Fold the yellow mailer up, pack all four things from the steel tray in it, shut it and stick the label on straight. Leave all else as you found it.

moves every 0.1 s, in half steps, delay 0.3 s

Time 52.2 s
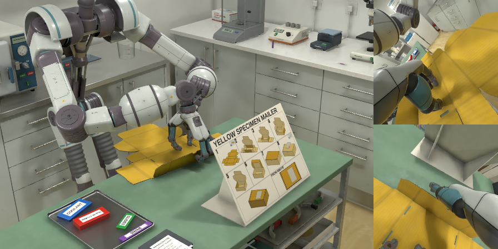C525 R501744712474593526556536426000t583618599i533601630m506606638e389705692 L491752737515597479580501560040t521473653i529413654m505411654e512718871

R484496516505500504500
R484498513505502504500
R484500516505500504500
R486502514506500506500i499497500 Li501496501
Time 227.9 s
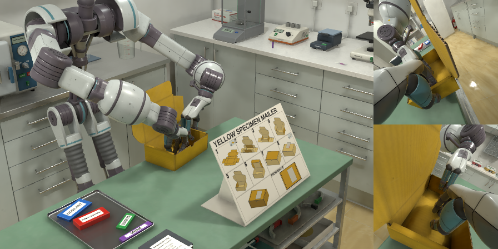C525 R482752717487598513559498581020t522538653i530578654m506578654e382642671 L500746747498600496559504581008t522455652i529427653m506426653e513715877

hold
Rm499510504 L499502496502500499500t502476490
L499504496503500498500
L499508496505500497500
L499510496505500497500
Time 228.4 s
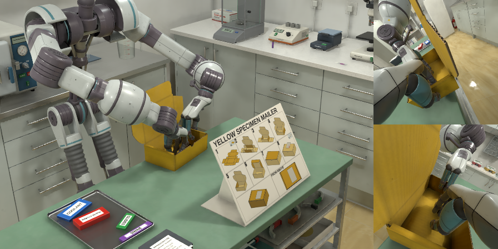C525 R482752717487598512559498581020t522538653i530578654m506577654e382642671 L500746748498600496559504581004t522453652i529429653m505428653e513715877

L499512496506500498500
L499514496506500498500
hold
Rm500510504
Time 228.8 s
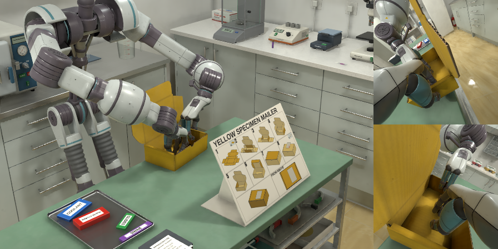C525 R482752717487598512559498581020t522538653i530578654m505578654e382642671 L500746748500600499559501581004t522453652i529429653m505428653e513715876

hold
hold
L501510497
R499512498m499511504 L501508497500500500500
L501506497498500501500
